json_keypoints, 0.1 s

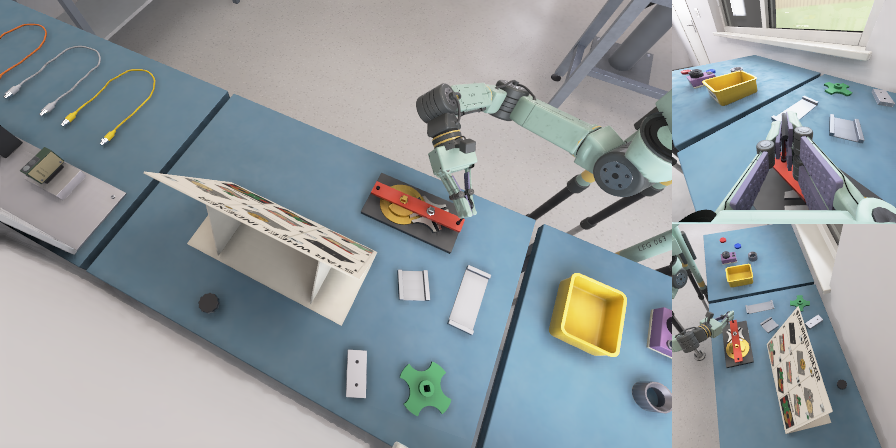R 610 104 108, -29 89 -36, 95 31 0, 4. Base. Camera 908 441 776, -1 -40 -92, -100 -2 2
{"arm": {"points": [645.3, -2.3, 150.8, 599.0, 100.5, 108.0, 621.7, 107.9, 107.8]}, "base": [0.0, 0.0, 0.000]}

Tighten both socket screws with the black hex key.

{"arm": {"points": [641.7, -2.6, 148.8, 599.8, 101.8, 105.9, 619.2, 107.6, 105.8]}, "base": [0.1, 0.0, 0.000]}
